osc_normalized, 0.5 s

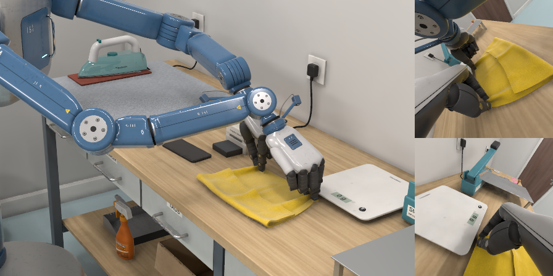R 1034 -206 23, 20 17 -97, 71 -70 2, 0, tips 22 54 177, 23 75 179, 9 64 89, -14 61 79, -31 60 72. L 879 -62 23, 11 9 -99, -72 70 -2, 0, tips 20 -51 178, 24 -73 178, 9 -64 89, -14 -61 79, -31 -59 72. Camera 1087 -1848 861, -19 90 -39, 98 21 2

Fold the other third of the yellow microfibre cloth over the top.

[-0.165, -0.175, 0.323, 0.088, -0.091, -0.003, 1.00, 0.000, 0.000, 0.000, 0.000, 0.000, 0.000, 0.000, 0.000, 0.000, 0.000, 0.000, 0.000, 0.000, 0.000, 0.000, -0.153, -0.148, 0.299, 0.095, -0.096, 0.001, 1.00, 0.000, 0.000, 0.000, 0.000, 0.000, 0.000, 0.000, 0.000, 0.000, 0.000, 0.000, 0.000, 0.000, 0.000, 0.000]
